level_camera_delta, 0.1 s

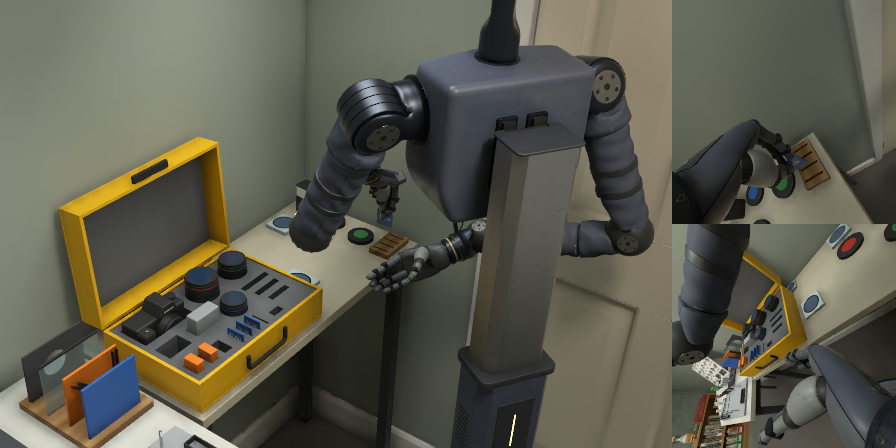R 150 1129 1604, -61 9 -78, -67 46 58, 96, tips 15 -12 123, 21 106 124, 4 106 125, -13 107 122, -28 104 102. L 152 1171 1940, 0 100 2, -58 1 -81, 0, tips 15 -40 125, 24 -54 125, 7 -53 125, -10 -40 60, -21 -40 54. Base. Camera 1290, 1 53 85, 100 -3 0

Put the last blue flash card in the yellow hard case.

R500500500t500500500i500500500m500500500r500500500 L500484500500500500501t502484494i498507497m499507497r500499497l500499498 B500500500
